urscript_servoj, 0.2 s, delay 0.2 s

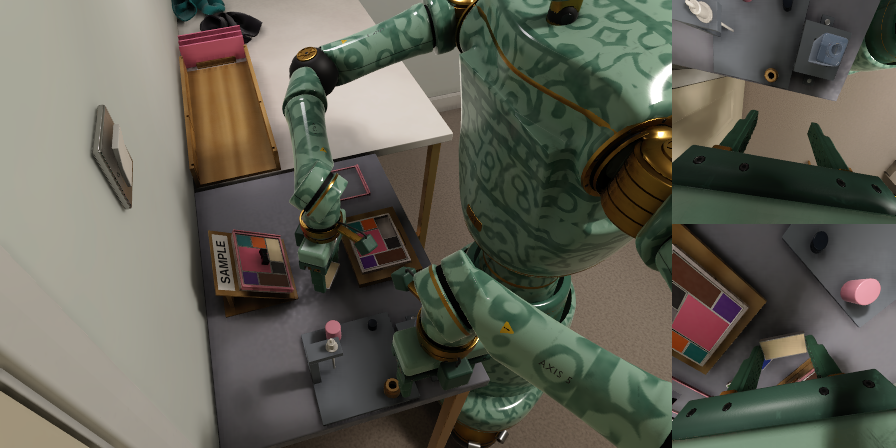R joints 89 8 -92 90 -136 105 84, 464 27 44, 0 0 -100, 56 83 0, 58. L joints 110 74 -100 133 123 -105 2, 381 301 132, 0 0 -100, -100 1 0, 70. Torso joints 247. Base. Camera 547 514 746, -14 -64 -76, -96 27 -5
servoj([1.5562, 0.1323, -1.5992, 1.5695, -2.3720, 1.8339, 1.4676]) # right
rq_move(120) # right
servoj([1.9131, 1.2839, -1.7389, 2.3246, 2.1498, -1.8361, 0.0403]) # left
rq_move(92) # left
set_torso([0.247])
set_base([0.000, 0.000, 0.0000])

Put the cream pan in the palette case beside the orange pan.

servoj([1.6068, 0.3001, -1.6354, 1.9756, -2.3555, 1.8564, 1.4005]) # right
rq_move(143) # right
set_base([0.000, 0.000, -0.0001])
